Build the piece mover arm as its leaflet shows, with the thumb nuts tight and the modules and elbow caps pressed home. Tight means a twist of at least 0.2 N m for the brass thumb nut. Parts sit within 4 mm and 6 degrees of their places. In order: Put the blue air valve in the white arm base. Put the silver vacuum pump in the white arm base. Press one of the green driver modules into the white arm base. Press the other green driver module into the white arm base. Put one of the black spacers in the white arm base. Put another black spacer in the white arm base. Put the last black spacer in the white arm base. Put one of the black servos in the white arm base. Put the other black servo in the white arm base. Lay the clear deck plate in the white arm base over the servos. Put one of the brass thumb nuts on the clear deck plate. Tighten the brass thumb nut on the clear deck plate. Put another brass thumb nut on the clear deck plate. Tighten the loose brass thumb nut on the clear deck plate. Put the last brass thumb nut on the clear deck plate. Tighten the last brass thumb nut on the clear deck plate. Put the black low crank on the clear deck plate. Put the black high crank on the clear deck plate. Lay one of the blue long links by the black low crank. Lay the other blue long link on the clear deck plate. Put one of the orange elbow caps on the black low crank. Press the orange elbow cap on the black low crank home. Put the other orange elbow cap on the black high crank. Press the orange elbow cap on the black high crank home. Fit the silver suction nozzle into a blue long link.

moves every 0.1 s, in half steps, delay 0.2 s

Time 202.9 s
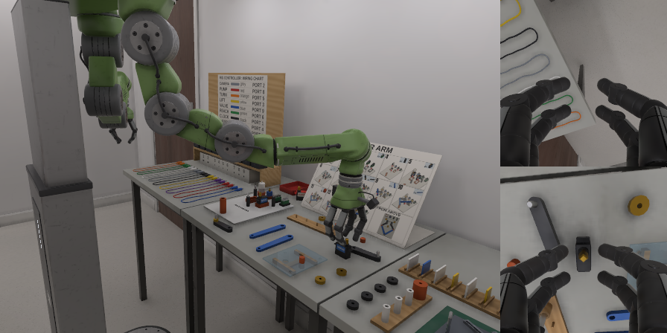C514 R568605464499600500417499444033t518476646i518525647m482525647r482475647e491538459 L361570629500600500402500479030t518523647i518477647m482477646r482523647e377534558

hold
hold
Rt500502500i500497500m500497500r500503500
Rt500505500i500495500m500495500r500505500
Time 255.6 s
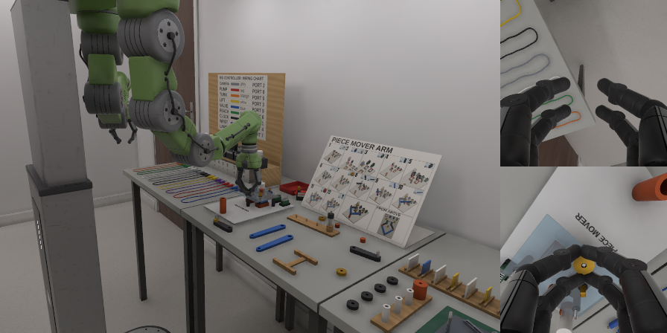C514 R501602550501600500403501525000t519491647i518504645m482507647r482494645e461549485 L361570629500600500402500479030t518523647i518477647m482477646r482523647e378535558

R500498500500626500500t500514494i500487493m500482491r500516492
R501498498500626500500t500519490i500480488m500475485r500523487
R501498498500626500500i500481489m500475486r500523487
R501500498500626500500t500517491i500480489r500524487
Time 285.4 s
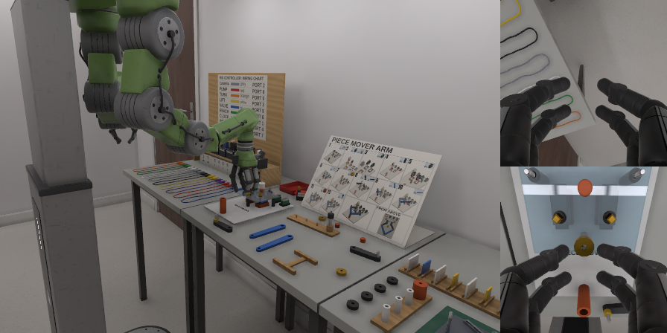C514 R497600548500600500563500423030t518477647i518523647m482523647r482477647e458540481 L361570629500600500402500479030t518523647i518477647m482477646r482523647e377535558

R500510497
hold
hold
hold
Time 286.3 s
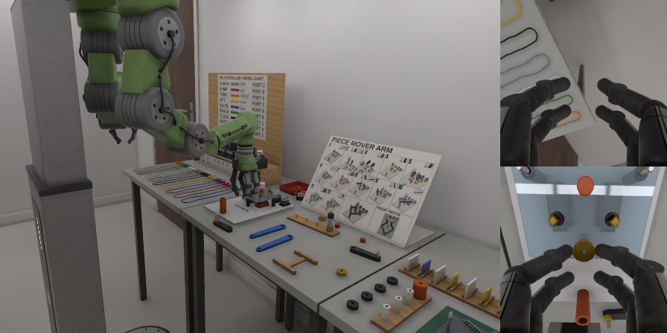C514 R497603548500600500564500423023t518481647i518521647m482519647r482481647e458541481 L361570629500600500402500479030t518523647i518477647m482477646r482523647e377535558

Rm500494499r500506499
Rm500494499r500506499
Rm500494500r500506500
hold
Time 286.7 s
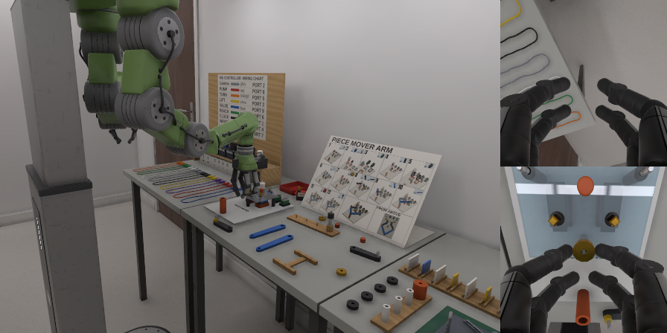C514 R497603548500600500564500423024t518481647i518521647m482512647r482488647e458541481 L361570629500600500402500479030t518523647i518477647m482477646r482523647e377535558

Rm500495500r500505500
Rt500506498i500493498m500494497r500506497
Rt500516494i500479492m500482490r500518490
Rt500524489i500466483m500471481r500529481
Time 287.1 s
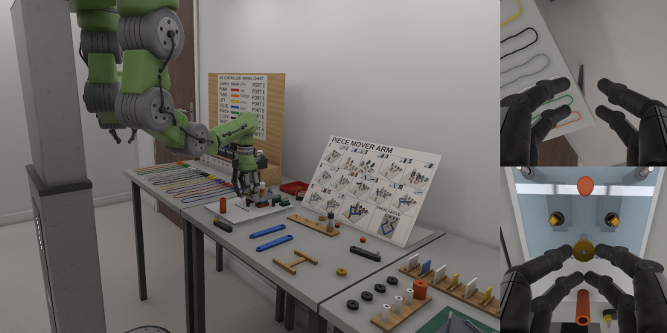C514 R497603548500600500564500423023t518481647i518520647m482507647r482493647e458541481 L361570629500600500402500479030t518523647i518477647m482477646r482523647e377535558

Rt500526487i500463480m500468478r500532478
Rt500526487i500463480
hold
hold
hold
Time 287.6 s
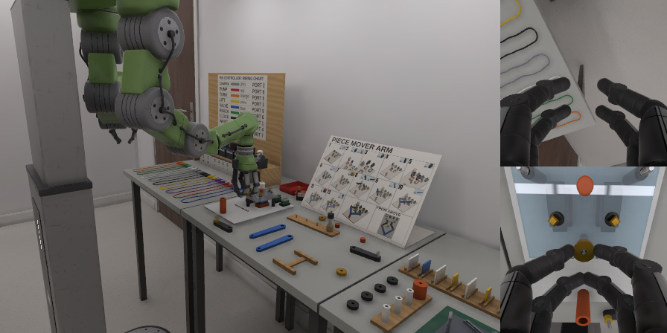C514 R497603548500600500564500423019t519484646i518518646m482505645r482495645e458541481 L361570629500600500402500479030t518523647i518477647m482477646r482523647e377535558

hold
hold
R502496497
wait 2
R500498500501520498500
R498498503501538498500
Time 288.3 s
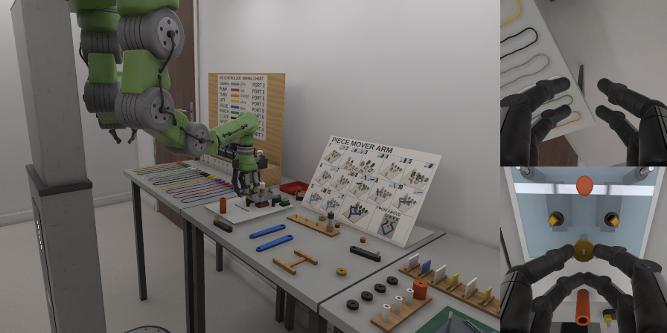C514 R497603547500600500564500423018t519483646i518518646m482505645r482495645e458541481 L360570629500600500402500479030t518523647i518477647m482477646r482523647e377535558

R498498503500548500500
R498496503500546500500
R499498502500530500500
hold
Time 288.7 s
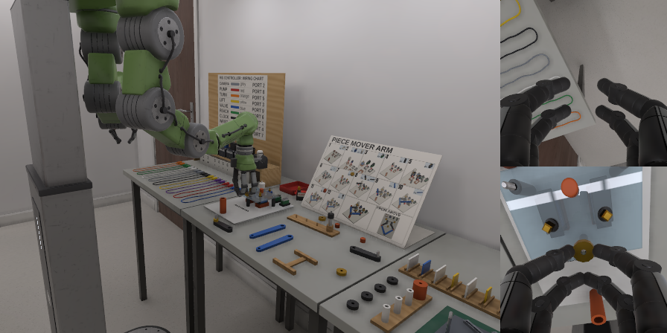C514 R497603548500600500542500409018t518483646i518518646m482505645r482495645e458542482 L361570629500600500402500479030t518523647i518477647m482477646r482523647e377535558

R500496497501504498500
hold
hold
R498498499500514500500
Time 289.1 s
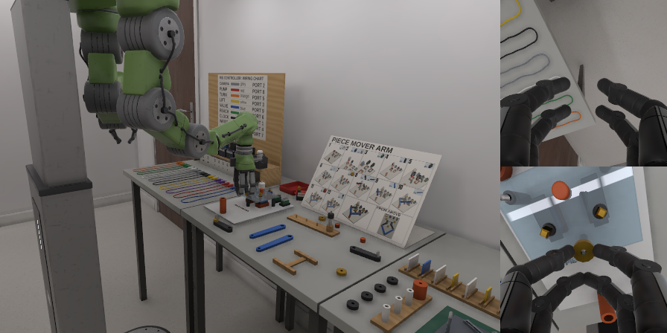C514 R497603549500600500534500406018t518483646i518518646m482505645r482495645e458542482 L361570629500600500402500479030t518523647i518477647m482477646r482523647e378535558

R499498502500528500500
R499498502500534500500
R499496502500532500500
R499498502500520500500
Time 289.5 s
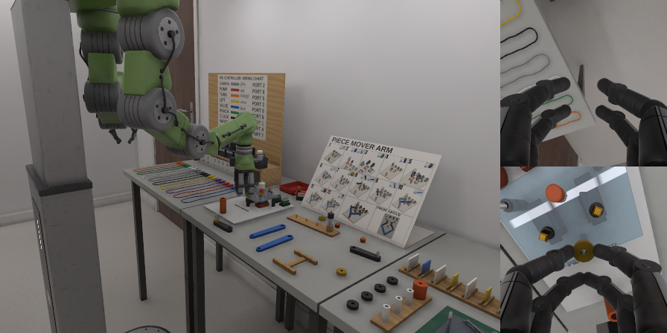C514 R497603549500600500522500402018t518484646i518518646m482505645r482495645e458542482 L361570629500600500402500479030t518523647i518477647m482477646r482523647e378535558

R498498499
hold
R500498497500502500500
hold
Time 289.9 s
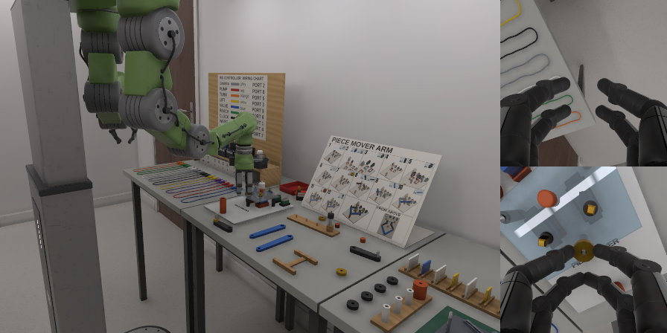C514 R497603550500600500511500401018t518484646i518518646m482505645r482495645e458543483 L361570629500600500402500479030t518523647i518477647m482477646r482523647e378535558

hold
R500498500501524498500
R499498504501544498500
R499496502500536500500
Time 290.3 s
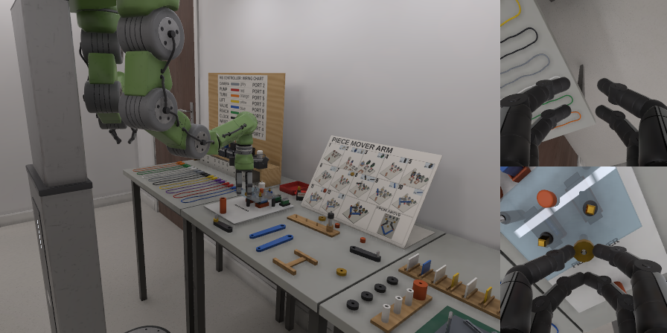C514 R497603550500600500509500400018t518484646i518518646m482505645r482495645e458543483 L361570629500600500402500479030t518523647i518477647m482477646r482523647e377535558

R498496499
hold
hold
hold
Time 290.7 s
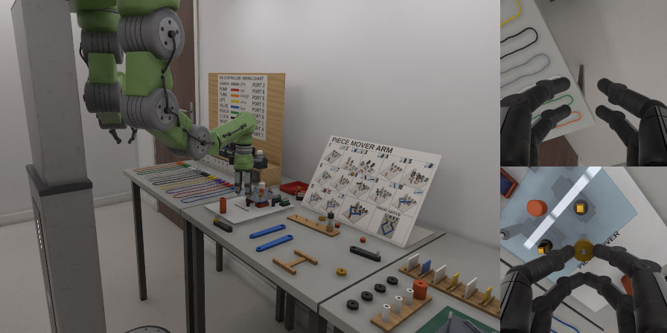C514 R496603551500600500489500401018t518484646i518518646m482505645r482495645e459543483 L361570629500600500402500479030t518523647i518477647m482477646r482523647e377535558

hold
R502498501500524500500
R502498504500544500500
R500498503501536498500
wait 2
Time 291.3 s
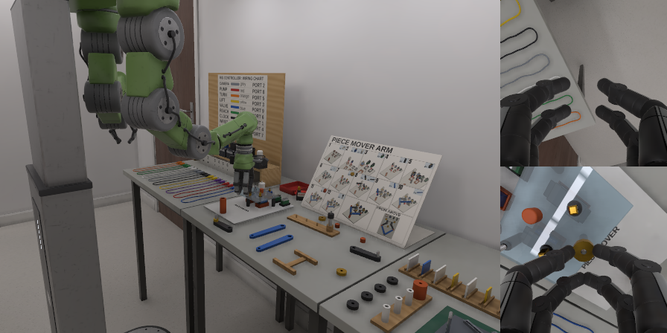C514 R497603552500600500471500404018t518484646i518518646m482505645r482495645e459543484 L361570629500600500402500479030t518523647i518477647m482477646r482523647e377535558

hold
R502496501500524500500
R502496504500544500500i499465481
R503498502500536500500i499465480
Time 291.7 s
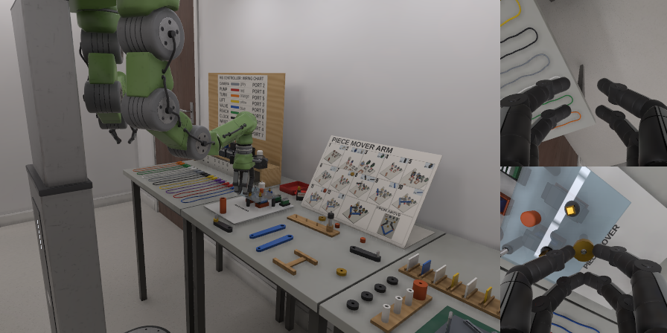C514 R497603552500600500468501405018t518484646i518518646m482505645r482495645e459544484 L361570629500600500402500479030t518523647i518477647m482477646r482523647e377535558

R500498500500516500500i499464480
Ri499464480
Ri498464480
Rt501520491i499472487m500475485r500525485
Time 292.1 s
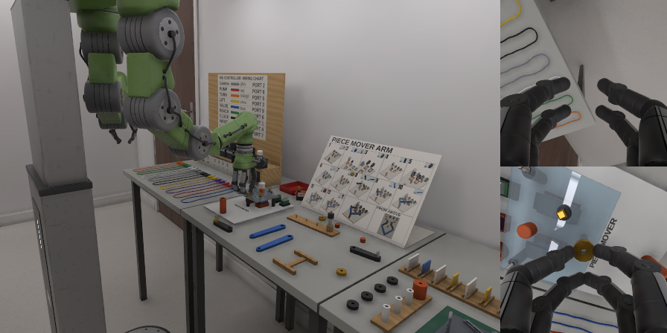C514 R497603553500600500450500413018t517484646i518518646m482505645r482495645e459544485 L361570629500600500402500479030t518523647i518477647m482477646r482523647e377535558

Rt500507498i500490497m500491496r500509496
Rt500499500i500501500m500501500r500499500
R500498497t500499500i500501500m500501500r500499500
R500498497t500498500i500501500m500501500r500499500
Rt500498499i500501499m500502499r500498499
Rt501495500i500505500m500507500r500493500
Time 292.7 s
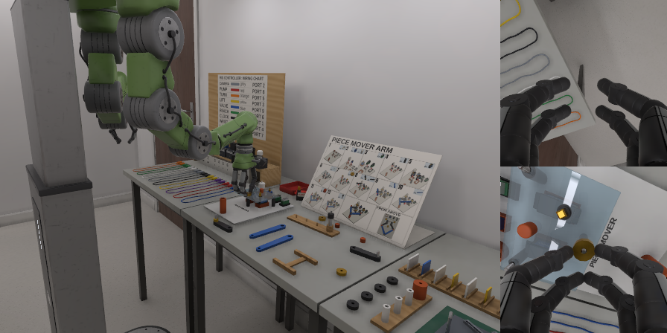C514 R497603553500600500450500414023t517481647i518520647m482507646r482493646e459544485 L361570629500600500402500479030t518523647i518477647m482477646r482523647e377535558

Rt501493500i500508500m500514501r500486501
Rt501496500i500506500m500514501r500486501
Rt501499500i500502500m500510501r500490501
Rt500502500i500498500
Ri500497500
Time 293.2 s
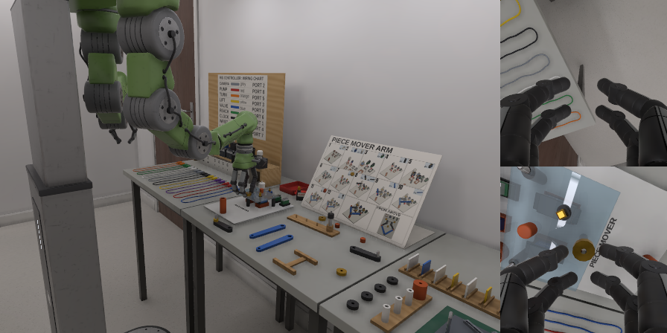C514 R497602553500600500450500414035t518475647i518527647m482518646r482482646e459544485 L361570629500600500402500479030t518523647i518477647m482477646r482523647e377535558

Rt500501500i500497500m500501500r500499500
Rm500501500r500499500
hold
R500496497
R500484497
R500470497500494500500
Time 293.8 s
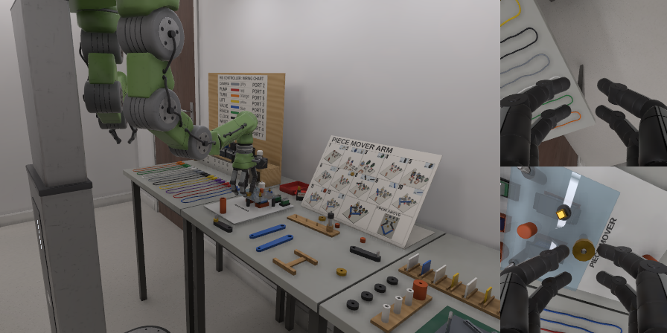C514 R497602553500600500450500414031t518477647i518524647m482523646r482477646e459544485 L361570629500600500402500479030t518523647i518477647m482477646r482523647e377535558

R500458493500472500500
R501458488500448500500
R501478486500422500500
R502500484500406500500
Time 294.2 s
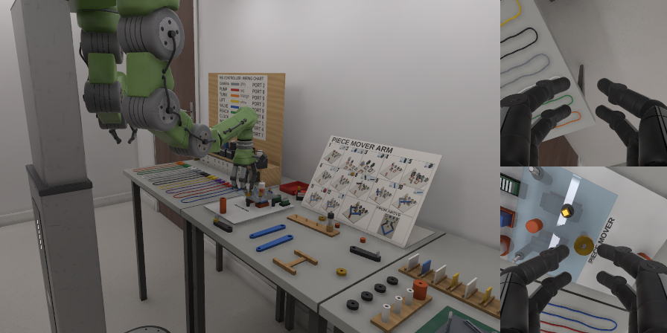C514 R497597552500600500457500410030t518477647i518523647m482523647r482477646e459542485 L361570629500600500402500479030t518523647i518477647m482477646r482523647e377535558

R503512482500398500500
R503514482500398500500
R502514484500404500500
R501510486500416500500
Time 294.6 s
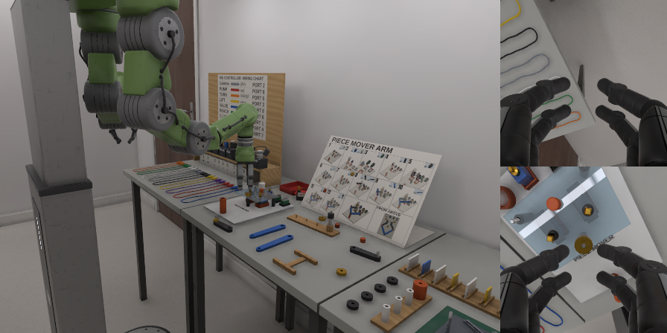C514 R498596550500600501517501401030t518477647i518523647m482523647r482477646e459540483 L361570629500600500402500479030t518523647i518477647m482477646r482523647e377535558

R501506488500436500500
R499506492500456500500
R501502496500478500500
hold
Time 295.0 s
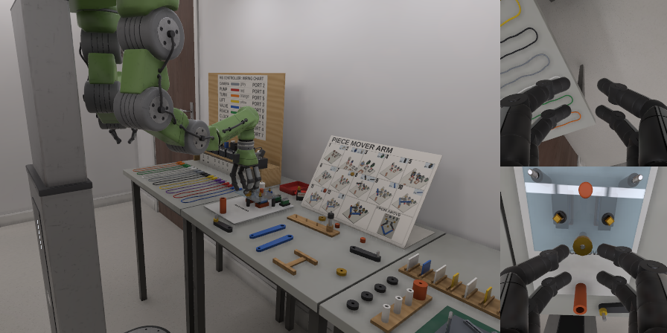C514 R498598547500600500569500428030t518477647i518523647m482523647r482477646e458539481 L361570629500600500402500479030t518523647i518477647m482477646r482523647e377535558

hold
hold
R500506497
R500514497500498500500
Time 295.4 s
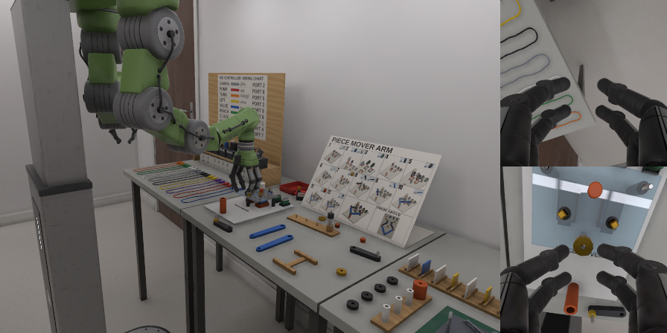C514 R498598547500600500576500435030t518477647i518523647m482523647r482477646e458539481 L361570629500600500402500479030t518523647i518477647m482477646r482523647e377535558

R500520497
R500518497501498498500
R500512497
hold
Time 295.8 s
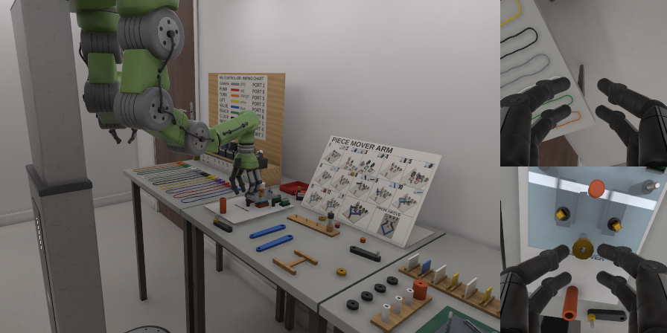C514 R498602547500600500577500436030t518477647i518523647m482523647r482477646e458540481 L361570629500600500402500479030t518523647i518477647m482477646r482523647e377535558

hold
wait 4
Rt500505500i500495500m500495500r500505500
hold
Rt500505500i500495500
